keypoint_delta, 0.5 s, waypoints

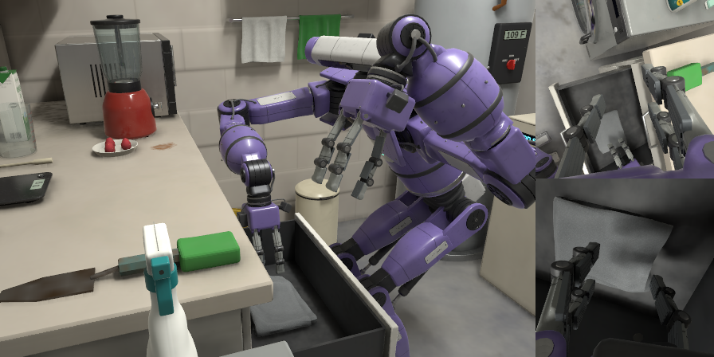R -21 651 998, 7 98 -20, -30 21 93, 76. L 123 280 670, -39 88 -26, -86 -45 -24, 56. Camera 1327, -1 38 93, 100 2 0

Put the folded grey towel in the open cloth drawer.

R520460560489481491515486409 L500500500
